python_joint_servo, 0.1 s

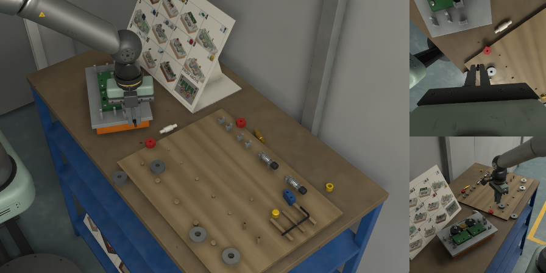R joints 29 9 6 120 -2 51 -81, 409 -160 129, 0 -1 -100, 86 -50 0, 9. Torso joints 511. Base. Camera -37 -1047 1040, 43 56 -71, 80 -60 0
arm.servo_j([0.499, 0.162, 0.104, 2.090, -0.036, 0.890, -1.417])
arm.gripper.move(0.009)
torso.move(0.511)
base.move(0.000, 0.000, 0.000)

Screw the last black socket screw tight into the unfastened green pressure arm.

arm.servo_j([0.454, 0.143, 0.176, 2.110, -0.044, 0.896, -1.609])
arm.gripper.move(0.000)
